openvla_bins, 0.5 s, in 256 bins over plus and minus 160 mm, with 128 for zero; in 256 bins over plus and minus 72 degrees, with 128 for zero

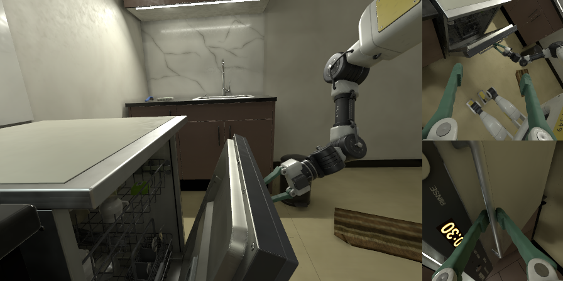R 126 171 585, -89 45 -7, 42 88 21, 14. L 200 -223 -5, -16 55 82, 71 -51 48, 124. Camera 952, -4 -97 -25

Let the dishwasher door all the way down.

130 129 128 128 128 128 62 128 128 128 128 128 128 255
